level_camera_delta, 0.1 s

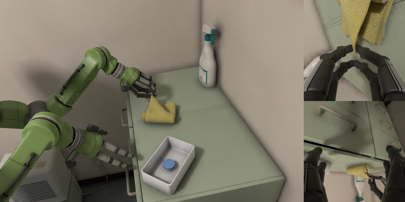R -191 555 515, 47 77 43, -67 0 74, 126, tips 18 -74 147, 18 74 147, -18 74 147, -18 -74 147. L -59 523 776, 71 70 3, -70 71 12, 0, tips 19 7 147, 18 -8 148, -18 -5 147, -18 4 147. Camera 556, -7 59 80, 99 11 0

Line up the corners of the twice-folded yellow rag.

R500500500t500500500i500501500m500500500r500499500 L499503500t499467479i500545465m500541467r500458467
